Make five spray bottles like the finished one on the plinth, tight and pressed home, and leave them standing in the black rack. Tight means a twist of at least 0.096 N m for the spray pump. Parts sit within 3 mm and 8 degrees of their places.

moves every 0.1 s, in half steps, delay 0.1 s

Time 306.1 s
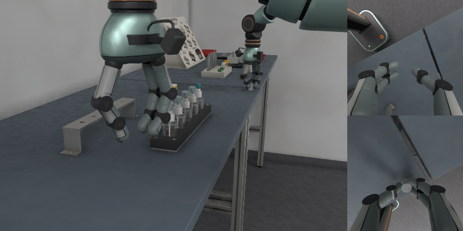C516 R576568604500600500575500566010t500486645i512512647m488513647e613467549 L486534363500600500425500433026t500522646i512479646m488479647e561493342

R491468483
R479458464
R462454436
R447454415
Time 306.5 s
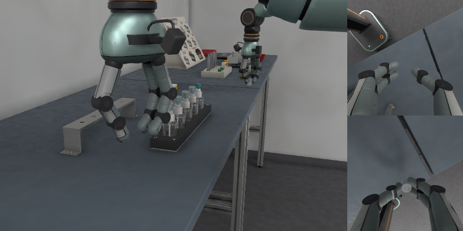C516 R572562599501600501575499566010t500486645i512512647m488513647e619461551 L486534363500600500425500433026t500522646i512479646m488479647e561493342

R440458404
R437460398
R437464398498500502500
R435466398
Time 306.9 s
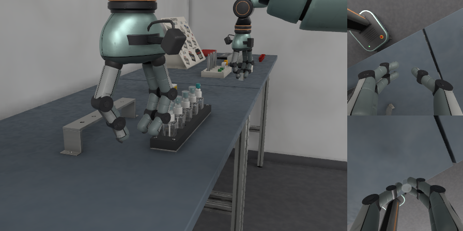C516 R560553579501600501575499566010t500486645i512512647m488513647e623454554 L486534363500600500425500433026t500522646i512479646m488479647e561493342

R437468400
R435468400
R435470398
R435472398
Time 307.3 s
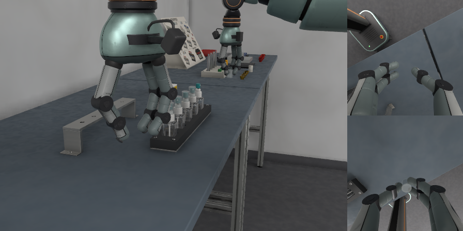C516 R546547558500600500575500566010t500486645i512512647m488513647e622463549 L486534363500600500425500433026t500522646i512479646m488479647e561493342

R437474400
R435476398
R435478398
R435480398
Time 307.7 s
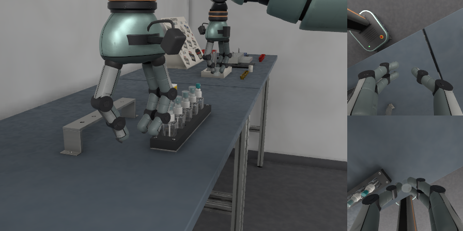C516 R530541534500600500575500566010t500486645i512512647m488513647e609487527 L486534363500600500425500433026t500522646i512479646m488479647e561493342

R439486402
R446492411
R460500434
R477508462
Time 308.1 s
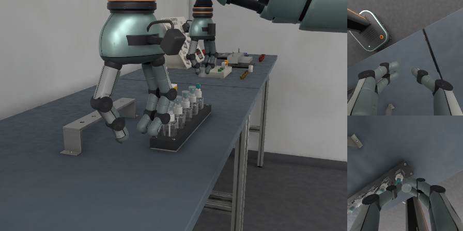C516 R519539516500600500575500566010t500486645i512512647m488513647e597496507 L486534363500600500425500433026t500522646i512479646m488479647e561493342

R491510483
hold
hold
R502498500
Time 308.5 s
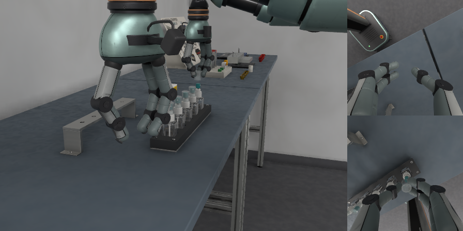C516 R516541513500600500575500566010t500486645i512512647m488513647e594498500 L486534363500600500425500433026t500522646i512479646m488479647e561493342

hold
R504502500
R504506502
R506508505
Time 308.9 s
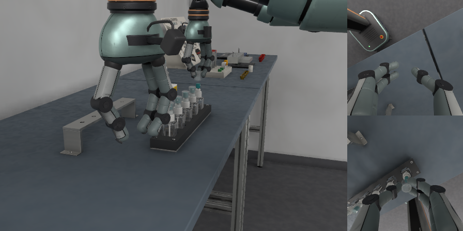C516 R517541513500600500575500566010t500486645i512512647m488513647e594498500 L486534363500600500425500433026t500522646i512479646m488479647e561493342

R504510502
R502510500
R502510500
R502510500
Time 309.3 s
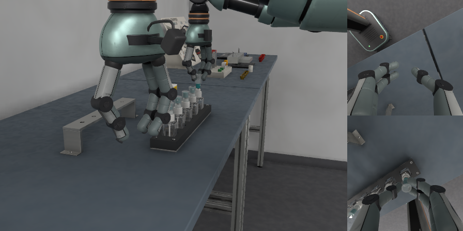C516 R517544514500600500575500566010t500486645i512512647m488513647e594498500 L486534363500600500425500433026t500522646i512479646m488479647e561493342

R502510500
R502510500
R504510500
R502510500
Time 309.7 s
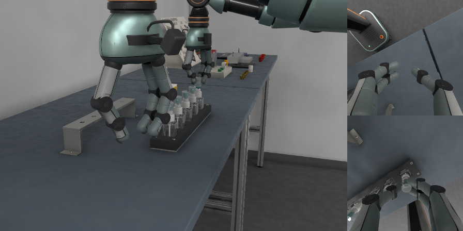C516 R517546514500600500575500566010t500486645i512512647m488513647e595498500 L486534363500600500425500433026t500522646i512479646m488479647e561493342

R502510498
R502510498
R502510500
R502508500
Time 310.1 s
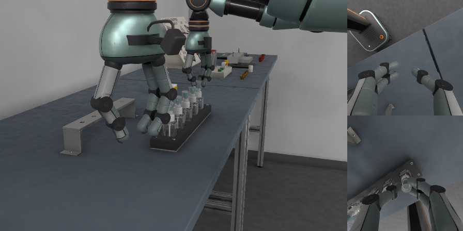C516 R517549514500600500575500566010t500486645i512512647m488513647e595498499 L486534363500600500425500433026t500522646i512479646m488479647e561493342

hold
hold
R502504500t500516493i500486494m500486494
R502508500t500520491i500483493m500483493
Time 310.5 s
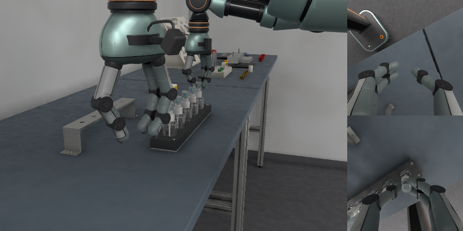C516 R517549514500600500575500566010t500486645i512512647m488513647e595498499 L486534363500600500425500433026t500522646i512479646m488479647e561493342

R502510500t500520490
R504514500i500484493m500483493
R504518500
R504520500
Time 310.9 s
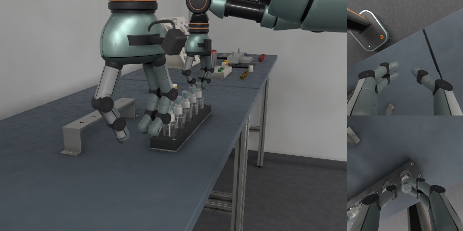C516 R517550514500600500575500566009t500487645i512512646m488513646e595498499 L486534362500600500425500433026t500522646i512479646m488479647e561493342

hold
R504514500
R504504500
R504494500
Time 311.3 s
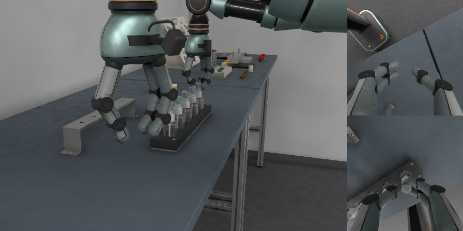C516 R517550514500600500575500566009t500487645i512511646m488513646e595498499 L486534362500600500425500433026t500522646i512479646m488479647e561493342

R504490500500500500500
R502486500
Rt500515494i500488496m500487495
Rt500514494i500489496
